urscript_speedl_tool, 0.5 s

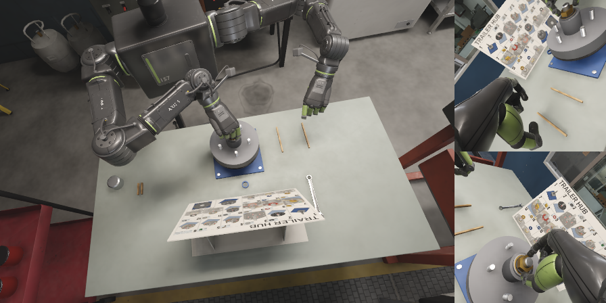R -66 720 386, 2 100 1, 60 -1 -80, 18, tips 12 24 124, 16 70 126, 6 44 66, -9 41 59, -21 40 54. L 207 745 476, 1 100 0, 39 0 92, 27, tips 16 -18 107, 16 -76 108, 7 -43 74, -10 -40 66, -21 -39 60. Base. Camera 1761, -10 91 40, 99 11 0

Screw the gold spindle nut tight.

speedl(in_tool([0.003, 0.001, 0.000, 0.00, 0.00, -0.01]), a=5) # right
rq_move(189) # right
set_thumb([0.007, -0.006, 0.000]) # right
set_index([-0.001, 0.004, 0.000]) # right
set_middle([0.000, 0.000, 0.016]) # right
set_ring([0.000, -0.001, 0.008]) # right
set_little([-0.001, 0.000, 0.006]) # right
speedl(in_tool([-0.002, 0.002, 0.001, 0.00, 0.00, 0.00]), a=5) # left
rq_move(181) # left
set_thumb([0.000, 0.000, 0.000]) # left
set_index([0.000, 0.000, 0.000]) # left
set_middle([0.000, 0.000, 0.000]) # left
set_ring([0.000, 0.000, 0.000]) # left
set_little([0.000, 0.000, 0.000]) # left
set_base([0.000, 0.000, 0.000])
